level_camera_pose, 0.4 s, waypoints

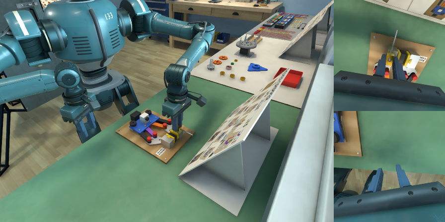R -283 445 482, 0 100 0, -35 0 -94, 33. L 27 475 526, 0 100 -1, -62 0 -79, 17. Base. Camera 1352, -1 61 79, 100 2 0
R429611371500600500465500406033 L507619381500600499438500421017 B500500500

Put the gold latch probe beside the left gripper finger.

R429611371500600500466500406033 L507619381499600500439500421031
